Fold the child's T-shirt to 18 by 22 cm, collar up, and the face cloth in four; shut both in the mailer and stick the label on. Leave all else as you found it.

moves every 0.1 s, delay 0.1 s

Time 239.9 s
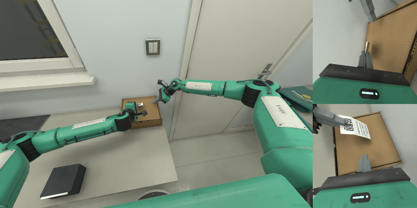C542 R492625394430572503495491599000e601561335 L466618382513538592505592462000e371594297

L506501507499499499500
L502500501
L500499498500500500500
hold
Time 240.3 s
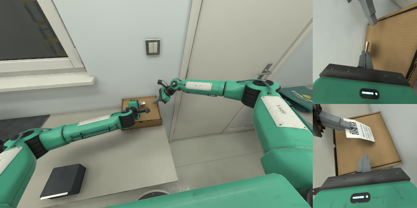C542 R492625394430572503495491599000e601561335 L468618385513539591506591460000e375594300

R499499499 L500500499
R496499501 L499502499
R492498502 L499505499
R490497503 L499506498
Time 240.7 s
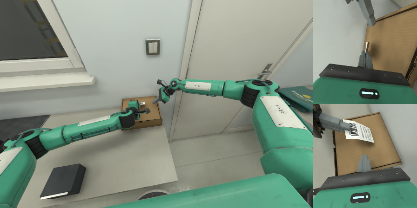C542 R490625395430572503495491599000e600561336 L468619385513539591506592460000e375594300

R490498503 L500506497
R490498503 L500506497
R489498502 L500506497500501500500
R489498503 L500506497
